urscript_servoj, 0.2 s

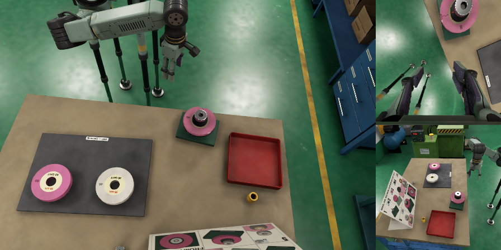R joints -6 120 -72 87 -59 107 28, 478 402 213, 0 0 -100, 97 -26 0, 66. Torso joints 577. Camera 1104 543 951, -49 -5 -87, -22 97 7
servoj([-0.1067, 2.0962, -1.2514, 1.5241, -1.0293, 1.8701, 0.4901])
rq_move(115)
set_torso([0.577])

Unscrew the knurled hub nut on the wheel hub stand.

servoj([-0.1515, 2.0829, -1.2795, 1.4609, -1.0631, 1.8774, 0.6331])
